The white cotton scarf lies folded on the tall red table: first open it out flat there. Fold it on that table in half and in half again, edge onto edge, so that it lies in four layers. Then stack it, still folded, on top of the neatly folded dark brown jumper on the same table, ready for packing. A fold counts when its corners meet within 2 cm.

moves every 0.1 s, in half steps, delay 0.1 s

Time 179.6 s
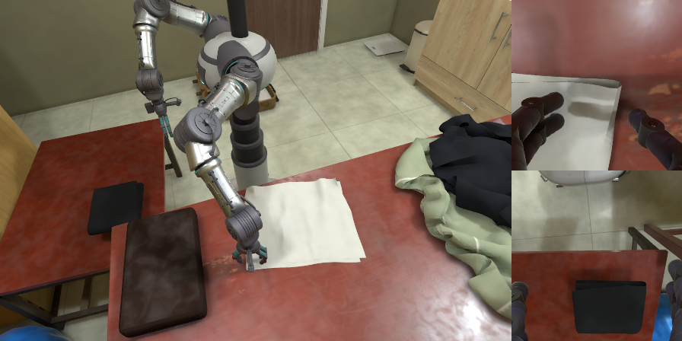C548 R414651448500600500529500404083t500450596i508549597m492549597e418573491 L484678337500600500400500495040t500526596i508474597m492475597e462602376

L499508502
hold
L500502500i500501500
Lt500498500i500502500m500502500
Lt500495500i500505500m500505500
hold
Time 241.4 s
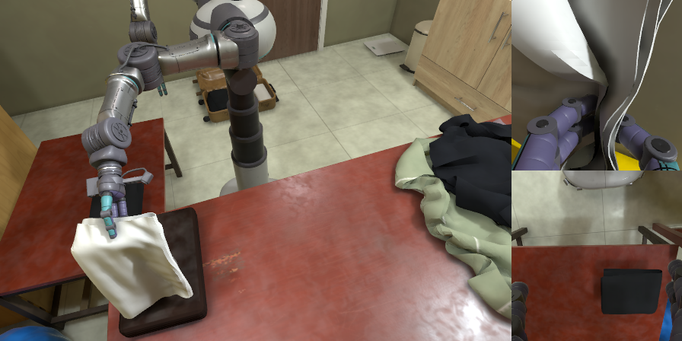C548 R413626471500600500529500404083t500450596i508549597m492549597e417540506 L435600315520542411509409459001t500509598i508496598m492497598e430577409

hold
hold
Le499512497
Le497532501
Re499504504 Le500548500
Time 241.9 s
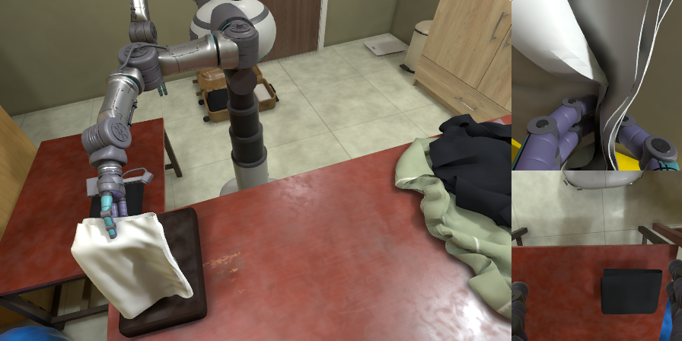C548 R413626471500600500529500404083t500450596i508549597m492549597e417540506 L435600315520542411509409459001t500509598i508496598m492497598e430580409

Le503554497
Le509560493
Le515562488
Le521560484
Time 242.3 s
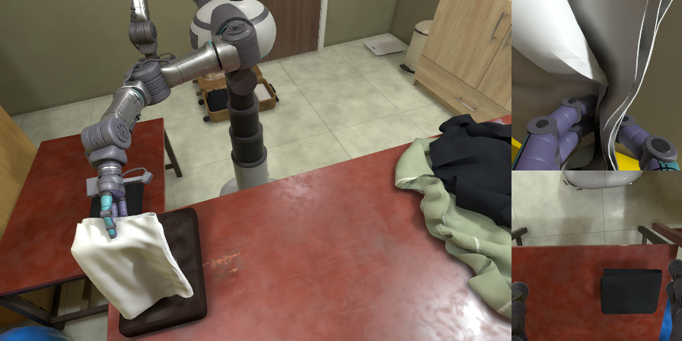C548 R413626471500600500529500404083t500450596i508549597m492549597e417540506 L435600315520542411509409459001t500509598i508496598m492497598e431593408

Le526556480
Le532554475
L501508503e529546483
L499526508e517536500
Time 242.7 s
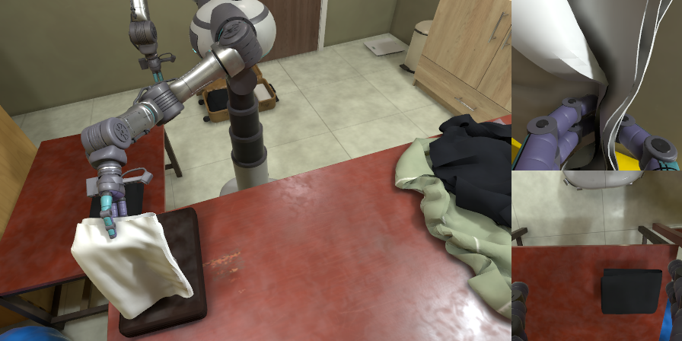C548 R413626471500600500529500404083t500450596i508549597m492549597e417540506 L435600315520542411509409459001t500509598i508496598m492497598e437604404

L497538516
L495542521
L493542527
L491544537
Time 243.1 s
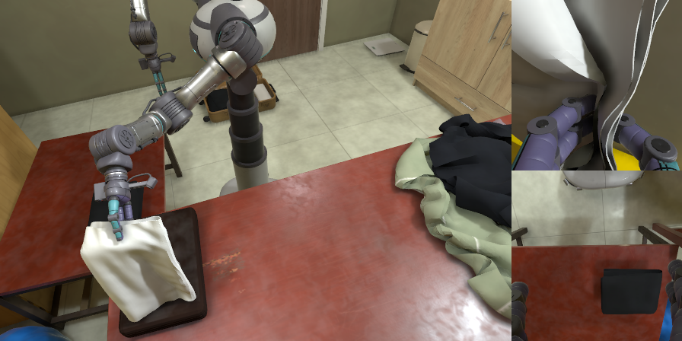C548 R413626471500600500529500404083t500450596i508549597m492549597e417540506 L434608319519541411509409460001t500509598i508496598m492497598e438611408

L488544545
L488542547
L488542545
L488542545
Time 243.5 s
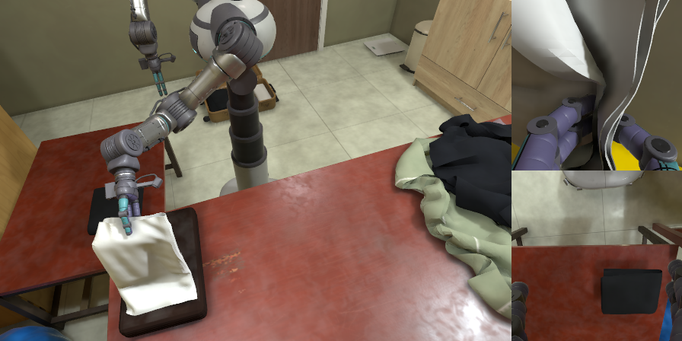C548 R413626471500600500529500404083t500450596i508549597m492549597e417540506 L432618328519541411509409460001t500509598i508496598m492497598e439617418

L488542545e511526540
L488542545e513524541
L490542545e513520541
L488542545e513518541
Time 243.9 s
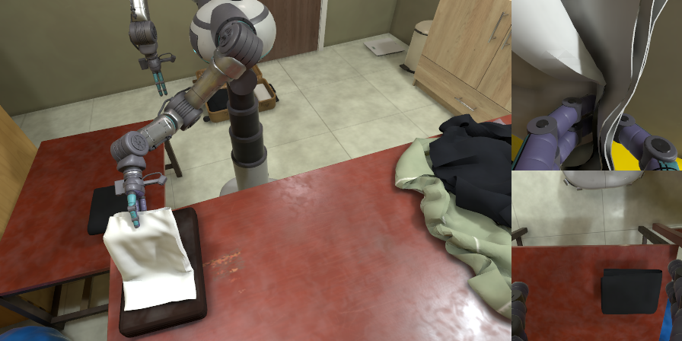C548 R413626471500600500529500404083t500450596i508549597m492549597e417540506 L429627338520542411509409459001t500509598i508496598m492497598e442622428

L488542545e518520534
L488542545e520520533
L489544543e519516530
L490546541e524520523
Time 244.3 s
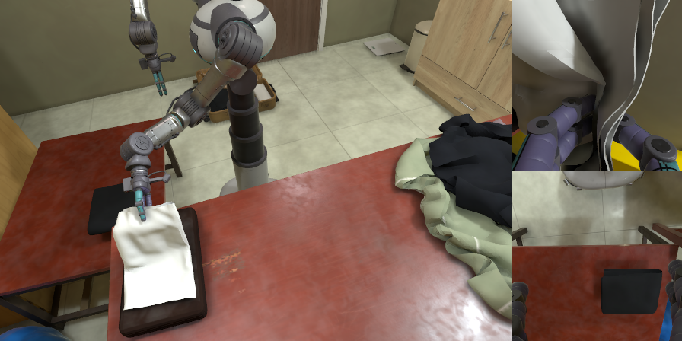C548 R413626471500600500529500404083t500450596i508549597m492549597e417540506 L427636348520541411509409460001t500509598i508496598m492497598e446626435

L490546541e531526513
L490548541e535526508
L491536531e528518504
L497518516e513508500
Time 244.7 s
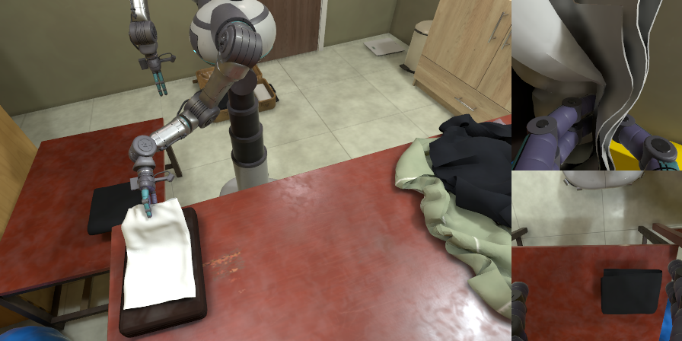C548 R413626471500600500529500404083t500450596i508549597m492549597e417540506 L424646356520541411509409460001t500509598i508496598m492497598e452631437

Le503502499
L500500500
hold
hold
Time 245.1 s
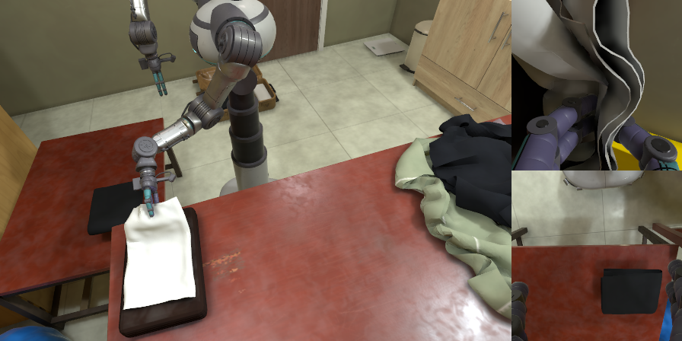C548 R413626471500600500529500404083t500450596i508549597m492549597e417540506 L424648358520541411509409460001t500509598i508496598m492497598e453631437

hold
L498498499
hold
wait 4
R500496500
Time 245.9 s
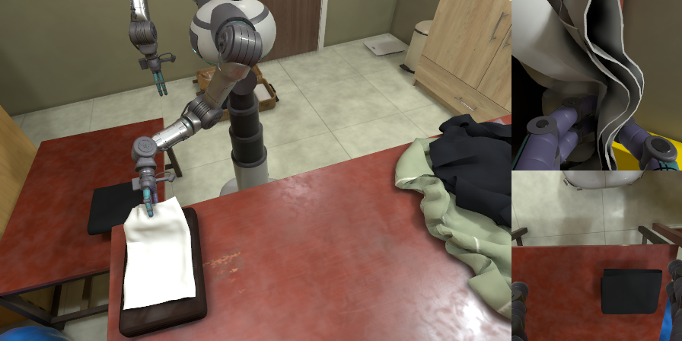C548 R413626471500600500529500404083t500450596i508549597m492549597e417540506 L424648357520541411509409460001t500509598i508496598m492497598e453631437

R500488500e500490500 L500502500e503492497
R500480500e500480500 Le504484495
R500474500e501474498 Le506478494
R502470501e501468498 Le507474492
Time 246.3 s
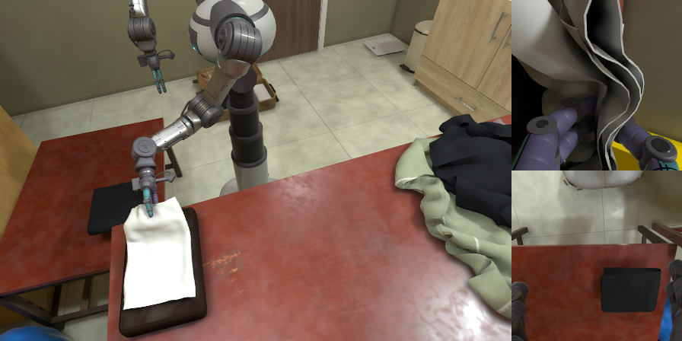C548 R413622471500600500529500404083t500450596i508549597m492549597e417537506 L424648357520541411509409460001t500509598i508496598m492497598e453628436

R502464501e500464500 Le508468490
R500462500e498462499 Le507464487
R500462500e498460499 Le507464487
R500462500e500462500 Le505466487
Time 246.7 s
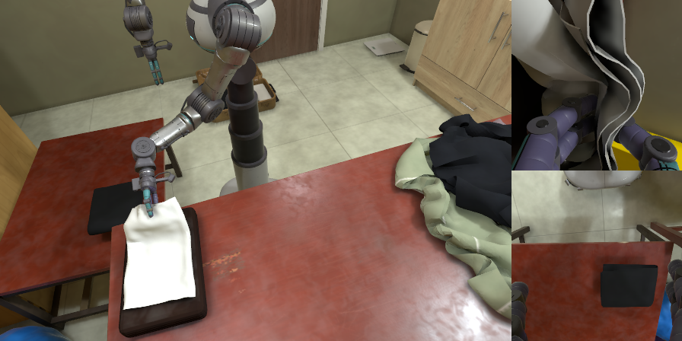C548 R413614471500600500529500404083t500450596i508549597m492549597e417528506 L424648357520541411509409460001t500509598i508496598m492497598e455621434

R500464500e500464500 L502500501e505468487
R500468500e500468500 Le503470486
R502474501e500474500 L500498500e502476488
R502482501e500482500 L500498500502500501500e501484492
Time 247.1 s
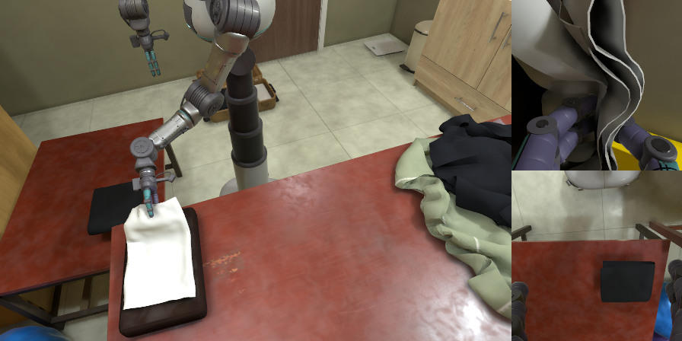C548 R413607471500600500529500404083t500450596i508549597m492549597e417521506 L424648357520541411509409460001t500509598i508496598m492497598e456614431

R500490500e500490500 Le499490496
hold
hold
hold
L503504516500496500500
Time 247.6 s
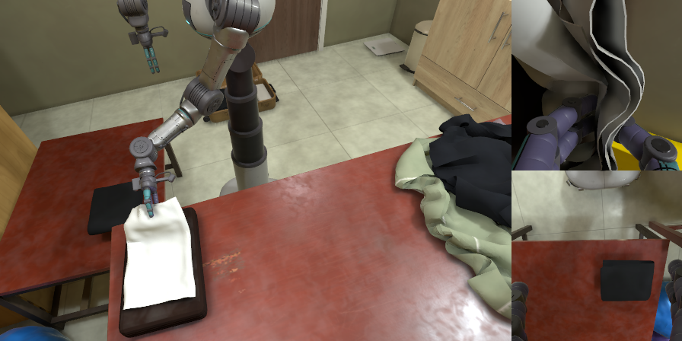C548 R413606471500600500529500404083t500450596i508549597m492549597e417520506 L424648357520542411509409459001t500509598i508496598m492497598e456613430

L506512532502492501500e491496525
L506516536502490501500e486492527
L503518535502490501500e486492521
L499522527
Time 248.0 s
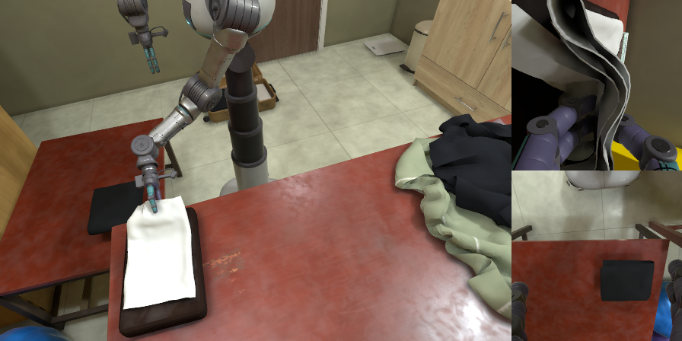C548 R413606471500600500529500404083t500450596i508549597m492549597e417520506 L425651363524543413512410459001t500509598i508496598m492497598e454612435

L496524522
L494526517
L493526514e489492490
L490526509500504500500e485490488
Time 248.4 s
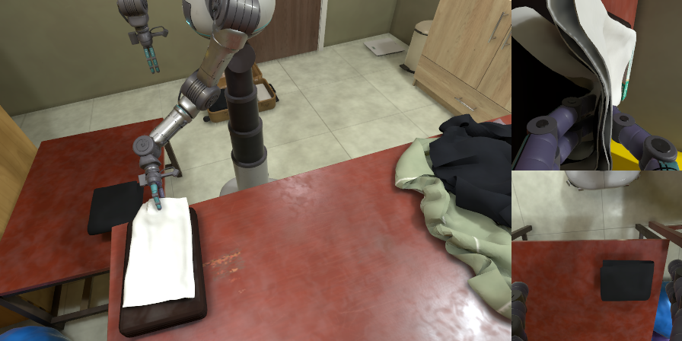C548 R413606471500600500529500404083t500450596i508549597m492549597e417520506 L424656368526543414512410459001t500509598i508496598m492497598e452611434

L487526506502506501500e487492483
L486526504502506501500e488492474
L486522504500506500500e487490470
L491514501e490492480
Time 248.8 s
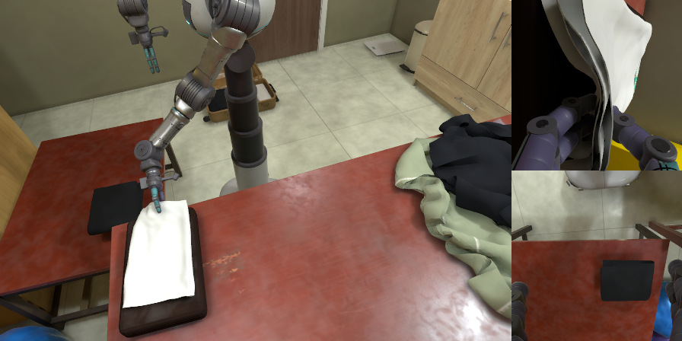C548 R413606471500600500529500404083t500450596i508549597m492549597e417520506 L421662369522544413511410458001t500509598i508496598m492497598e450609429

Le496498492
L500500500
hold
hold
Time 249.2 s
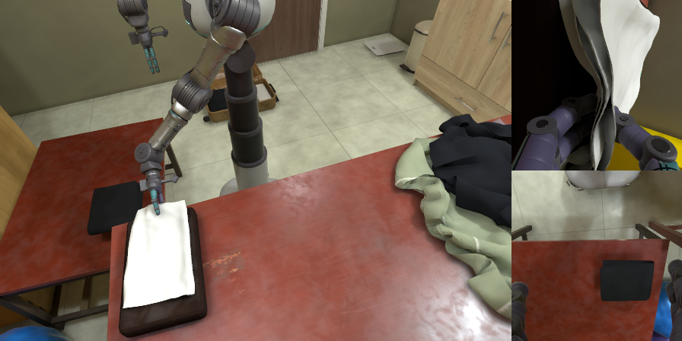C548 R413606471500600500529500404083t500450596i508549597m492549597e417520506 L421663369522544413511410458001t500509598i508496598m492497598e449609428

L495500496502504501500
L491500490504506501500
L488500487504506501500
L488500487504506499500
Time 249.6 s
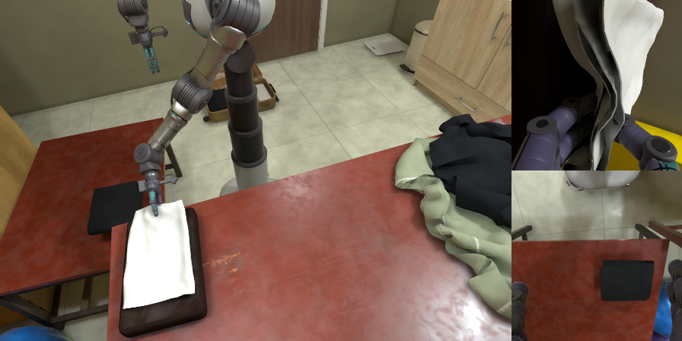C548 R413606471500600500529500404083t500450596i508549597m492549597e417520506 L419663368518545413510411456001t500509598i508496598m492497598e449609427

hold
L499498497502502501500
hold
L500500500
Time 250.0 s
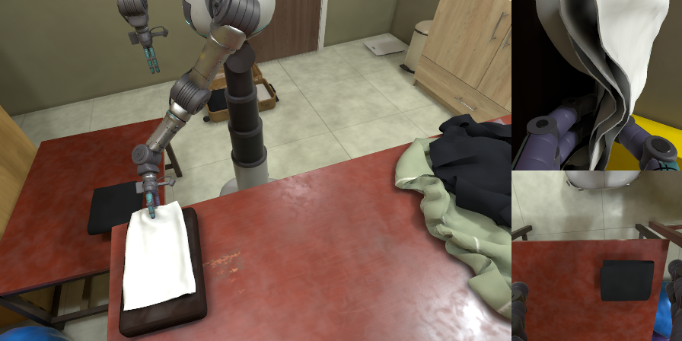C548 R413606471500600500529500404083t500450596i508549597m492549597e417520506 L418663367517547413509412454001t500509598i508496598m492497598e448609426

hold
hold
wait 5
L502496501t500477486i500517490m500517490
L502492501t500489493i500506496m500505496e508506507
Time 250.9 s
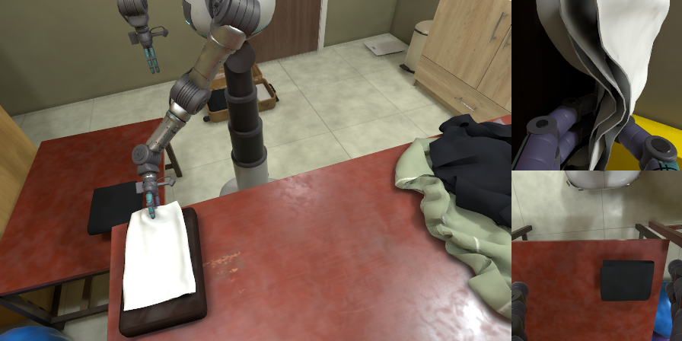C548 R413606471500600500529500404083t500450596i508549597m492549597e417520506 L418663367517547413509412454001t500509598i508496598m492497598e448609427

Lt500503497i500493498m500491498
L499498502t500508498i500488499m500487499
L496496511t500510499i500487499m500486499
L494494523t500508500i500491500m500491500
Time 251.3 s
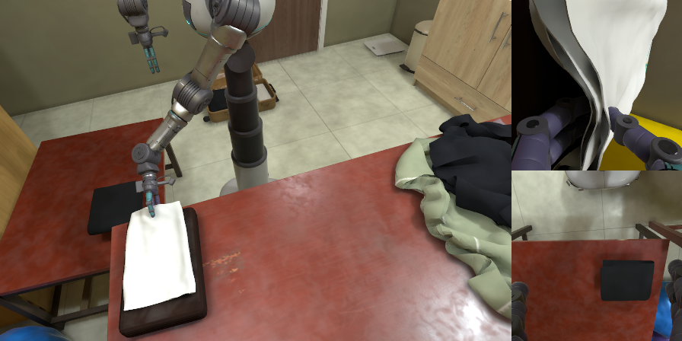C548 R413606471500600500529500404083t500450596i508549597m492549597e417520506 L418662367517547413509412454012t500512595i508489597m492489596e449609428

L494496530t500503500i500496500m500496500
L493494531
L490492535500496500500i500500501
L485488537502492501500
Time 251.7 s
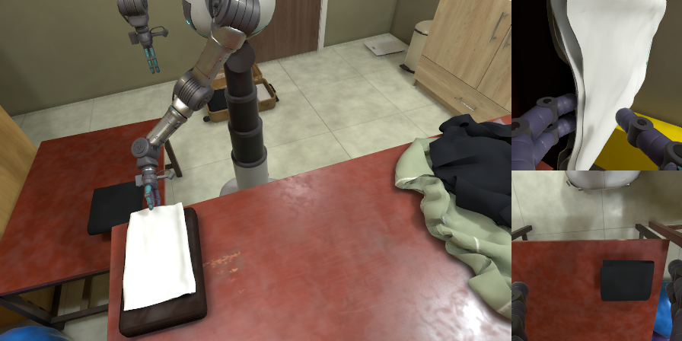C548 R413606471500600500529500404083t500450596i508549597m492549597e417520506 L416661374517547413509412454023t500518596i508483597m492483596e449609433

L478474537504488501500i500501500
L474460531506484502500
L472448520508482503500
L471442511508482503500e476476502
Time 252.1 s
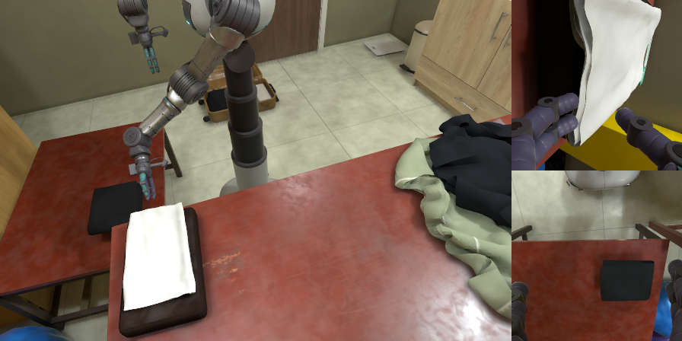C548 R413606471500600500529500404083t500450596i508549597m492549597e417520506 L411655381525550417515413452022t500517596i508484597m492483596e444604436

L482460504506488500500e487486495
hold
hold
hold
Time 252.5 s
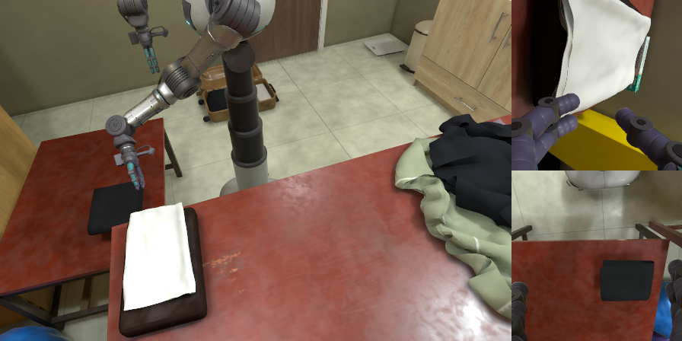C548 R413606471500600500529500404083t500450596i508549597m492549597e417520506 L408648382530553421518415450022t500517596i508484597m492483596e442603436

L521492469498502499500e518518504
L541484438500504500500e530528504
L548480426499506502500e527524501
L549482426499506502500e518516498
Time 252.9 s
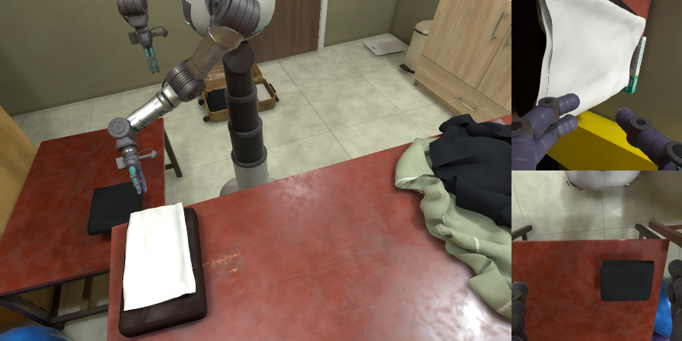C548 R413606471500600500529500404083t500450596i508549597m492549597e417520506 L414646373529553420518415450022t500517596i508484597m492483596e446607436

L553486429500508500500e519516494
L559490434501510498500
L564494438498514499500
L569500442498516499500
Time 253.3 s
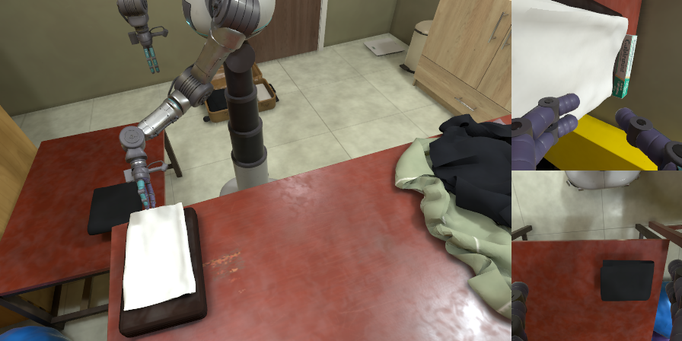C548 R413606471500600500529500404083t500450596i508549597m492549597e417520506 L426643358523553419514415449022t500517596i508484597m492483596e451611435

L571504444500516500500
L573504445500518500500
L573506445500518500500e550526473
L572506447500518500500e559526466
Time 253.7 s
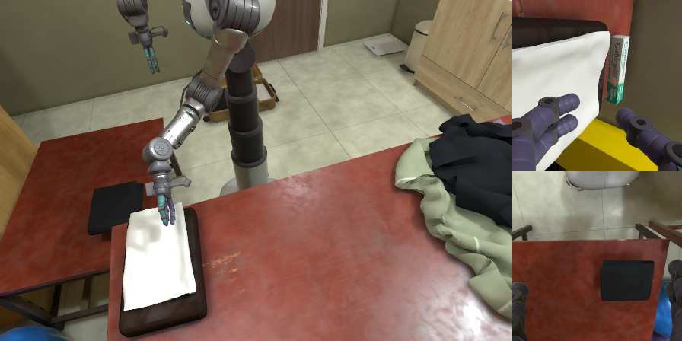C548 R413606471500600500529500404083t500450596i508549597m492549597e417520506 L441644346513553416508415448022t500517596i508484597m492483596e460616431

L569512448500518500500e566524462
L569518450499522502500
L562524456497528501500
L554530462493534502500
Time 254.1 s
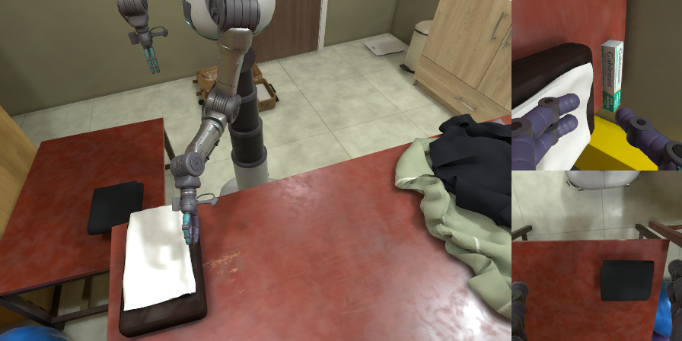C548 R413606471500600500529500404083t500450596i508549597m492549597e417520506 L455647334499552415500415448022t500517596i508484597m492483596e476620422

L551536465493536502500
L551538465493536502500
L550540467493536502500
L547538470495534502500
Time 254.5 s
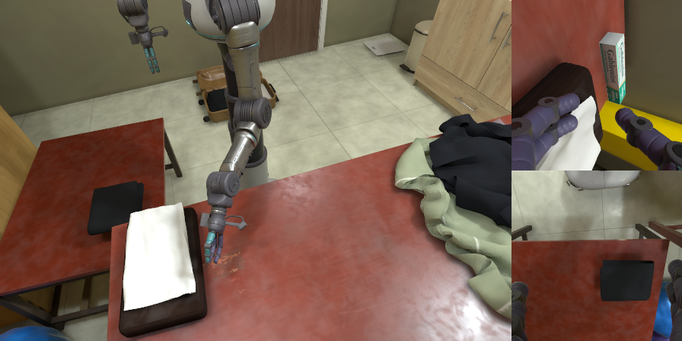C548 R413606471500600500529500404083t500450596i508549597m492549597e417520506 L466655326476547415487412455022t500517596i508484597m492483596e497616410

L535522480497520501500
hold
hold
hold
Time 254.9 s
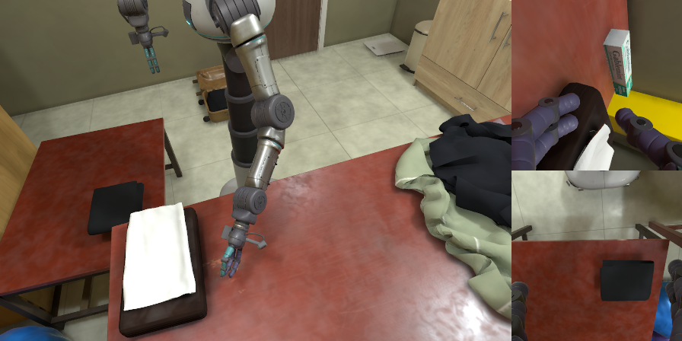C548 R413606471500600500529500404083t500450596i508549597m492549597e417520506 L471659323465545418482411458022t500517596i508484597m492483596e503612403

hold
hold
L497500516500492500500t500504500i500495500m500496500
L496500530500482500500t500508500i500492500m500492500
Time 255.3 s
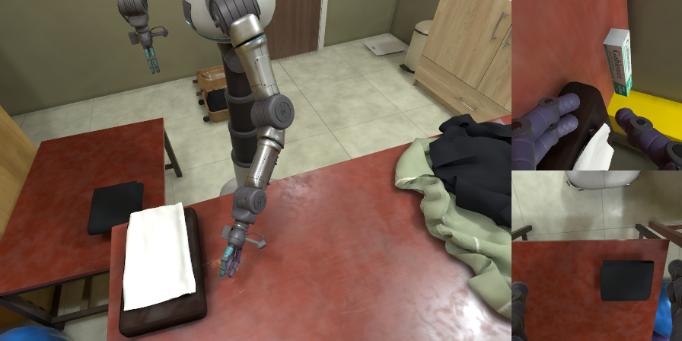C548 R413606471500600500529500404083t500450596i508549597m492549597e417520506 L471659323466545418482411458023t500517596i508484597m492483596e502613406

L497500537500476500500t500511500i500489500m500489500
L497500537500476500500t500511500i500488500m500488500
L498502535500476500500t500512500i500488500m500488500
L498502535500476500500t500512500i500488500m500488500
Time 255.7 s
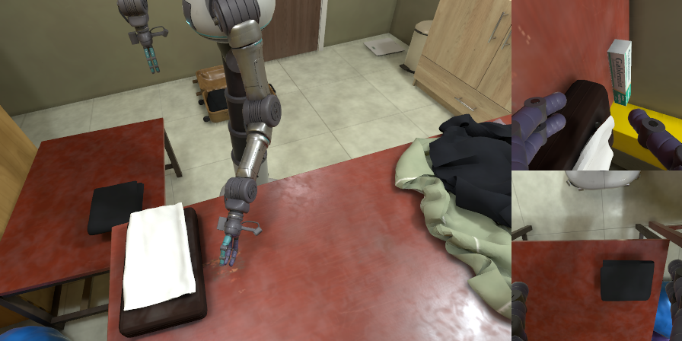C548 R413606471500600500529500404083t500450596i508549597m492549597e417520506 L471659330478545414489411456042t500527596i508474597m492474596e495619417

L496500535498478499500t500512500i500488500m500488500
L496500535500478500500t500512500i500488500m500488500
L498500523500486500500t500511500i500488499m500488500
Lt500508500
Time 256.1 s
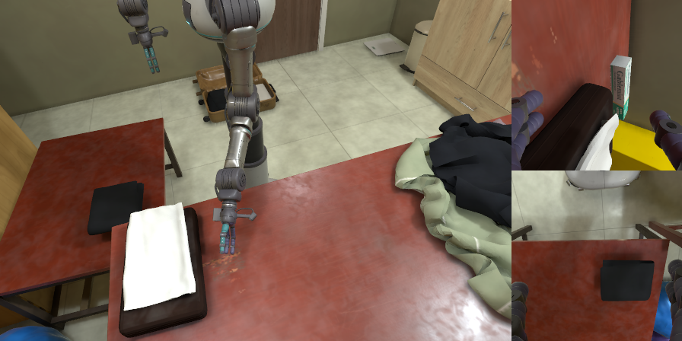C548 R413606471500600500529500404083t500450596i508549597m492549597e417520506 L470659338494546411497411454075t500544596i508458597m492457597e480621428

Li500495500
Lt500502500
hold
L500500500
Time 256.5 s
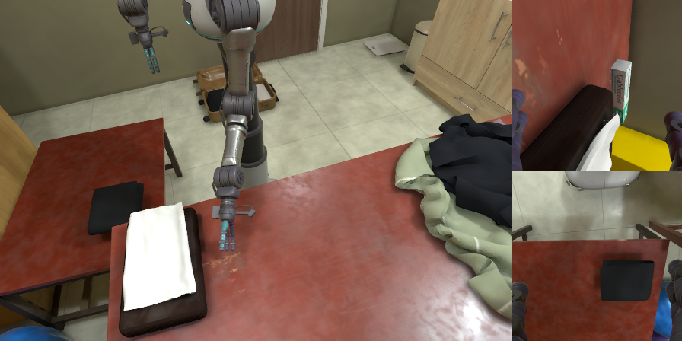C548 R413606471500600500529500404083t500450596i508549597m492549597e417520506 L470659338495545411497411455083t500550596i508450597m492451597e479621428

Le485498499
Le472496501
Le470494500
Le473494499
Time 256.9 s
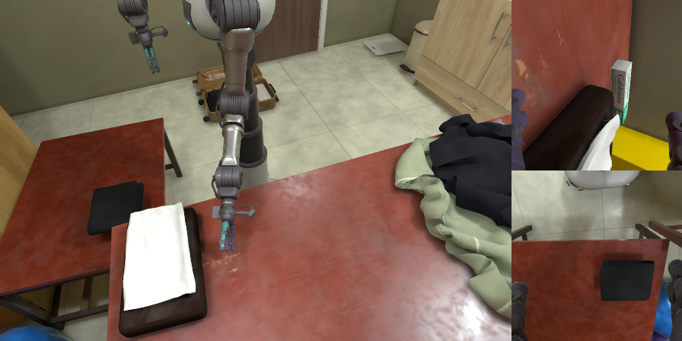C548 R413606471500600500529500404083t500450596i508549597m492549597e417520506 L470659338495545411497411455083t500550596i508451597m492451597e475620429

Le472494496
L500500500e472494496
Le472492496
Le469492493
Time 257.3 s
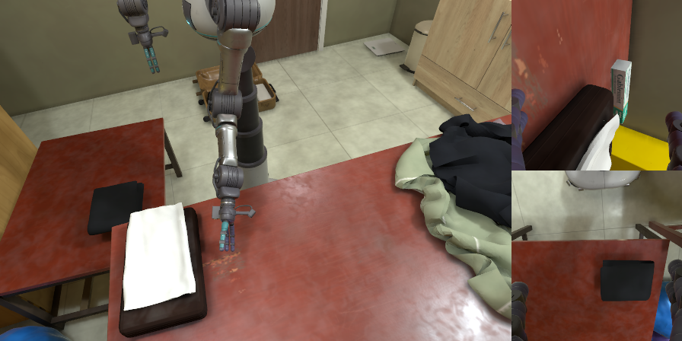C548 R413606471500600500529500404083t500450596i508549597m492549597e417520506 L470659338495545411497411455083t500550596i508451597m492451597e469619428

Le467488491
Le464486487
Le461484484
Le459480479
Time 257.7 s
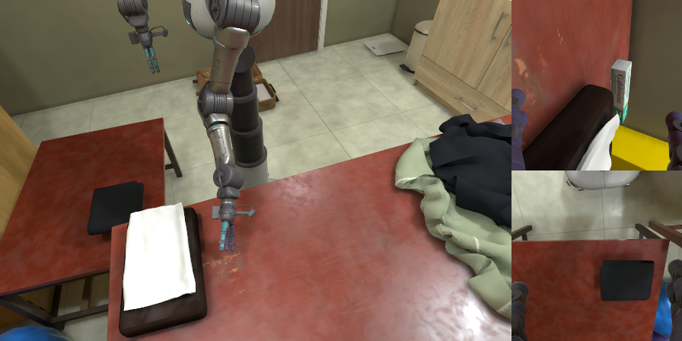C548 R413606471500600500529500404083t500450596i508549597m492549597e417520506 L470659338495545411497411455083t500550596i508451597m492451597e461616425

Le457474472
Le457470466
Le459466460
Le464462453
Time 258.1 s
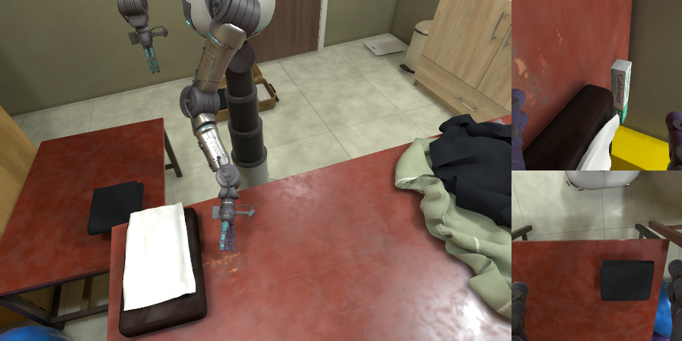C548 R413606471500600500529500404083t500450596i508549597m492549597e417520506 L470659338495545411497411455083t500550596i508451597m492451597e452610418

L504492506e467458456
L517472525504498499500e464462483
L527452544508498501500e461468508
L533444552509498499500e464470517
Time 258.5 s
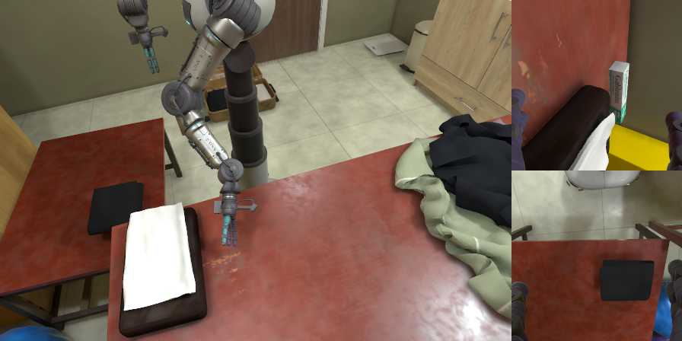C548 R413606471500600500529500404083t500450596i508549597m492549597e417520506 L473654343496548412498412453083t500550596i508451597m492451597e444602414

L533444550509496499500
L534444548506496500500
L529452544506496500500
L517472525
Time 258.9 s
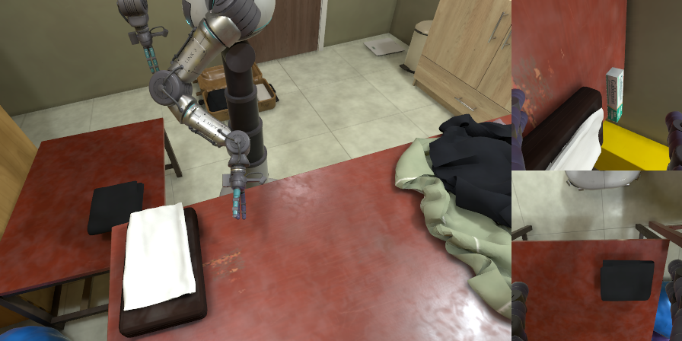C548 R413606471500600500529500404083t500450596i508549597m492549597e417520506 L480642354498553415499415447083t500550596i508451597m492451597e439596417

L506490506
hold
hold
hold
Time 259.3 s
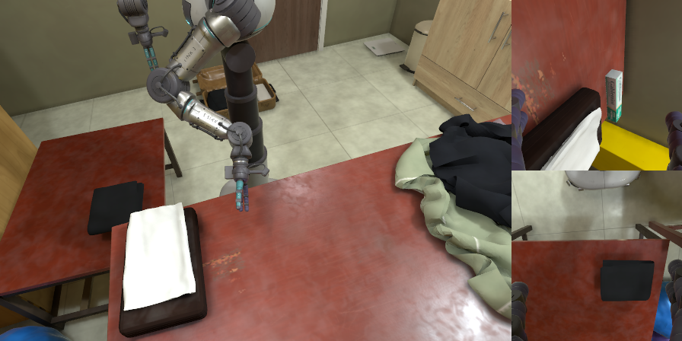C548 R413606471500600500529500404083t500450596i508549597m492549597e417520506 L481641355498553415499415447083t500550596i508451597m492451597e438596417

hold
L500500500
hold
hold
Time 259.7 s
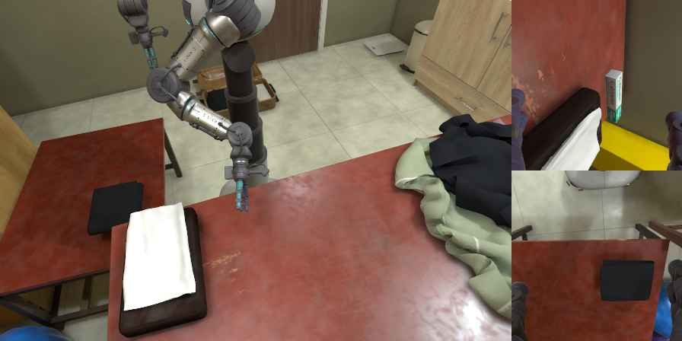C548 R413606471500600500529500404083t500450596i508549597m492549597e417520506 L481641355498553415499415447083t500550596i508451597m492451597e438596418

hold
hold
hold
hold
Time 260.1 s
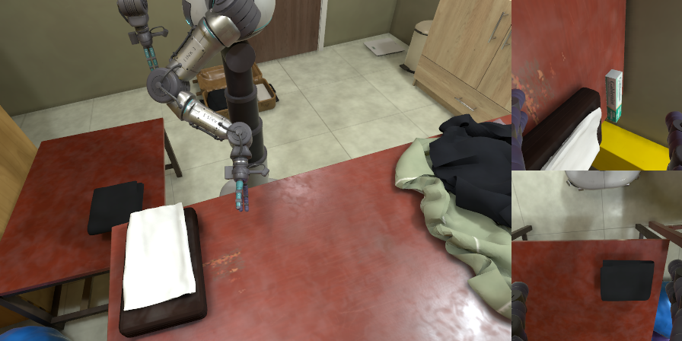C548 R413606471500600500529500404083t500450596i508549597m492549597e417520506 L481641355498553415499415447083t500550596i508451597m492451597e438596418

done
